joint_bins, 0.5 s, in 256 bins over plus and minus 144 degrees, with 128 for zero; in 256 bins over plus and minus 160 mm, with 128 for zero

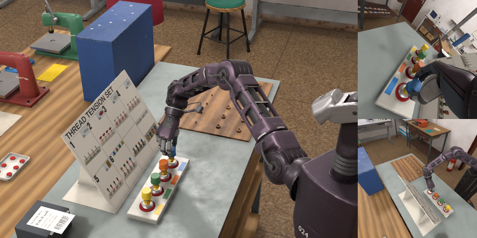R joints 19 121 -90 72 15 67 56, 151 -602 82, 0 0 -100, 87 49 0, 23, tips 13 21 104, 20 57 105, 5 57 104, -8 34 54, -18 33 48. Torso joints 606. Base. Camera 859 538 1127, -45 -69 -57, -83 55 -2

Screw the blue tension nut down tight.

131 139 127 155 153 84 145 19 128 133 125 128 123 127 128 125 127 128 128 126 128 129 125 128 128 128 128
